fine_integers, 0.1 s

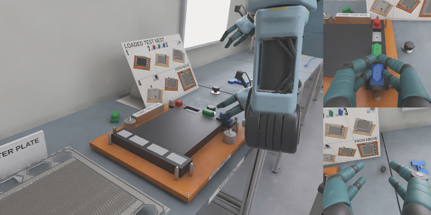R 520 -239 273, 64 7 -76, 10 -99 0, 50, tips 19 -33 131, 19 33 131, -19 33 131, -19 -33 131. L 298 29 95, 73 19 -66, 26 -97 1, 2, tips 19 9 129, 19 -9 129, -19 -18 131, -19 18 131. Base. Camera -183 688 449, 71 -57 -41, -61 -79 4
51988,-23913,27252,-29144,-1493,-10653,4984,1858,-3310,13115,1857,3294,13137,-1857,3293,13091,-1857,-3303,13086,29797,2865,9471,-27511,-3627,-12504,160,1856,908,12945,1857,-872,12868,-1857,-1763,13103,-1857,1763,13117,0,0,0

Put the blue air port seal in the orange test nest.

51997,-23913,27249,-29150,-1497,-10657,5000,1858,-3284,13113,1857,3287,13135,-1857,3260,13094,-1857,-3287,13091,29755,2826,8732,-27526,-3615,-12512,97,1856,752,12840,1857,-718,12713,-1857,-706,12699,-1857,706,12713,17,-8,-3
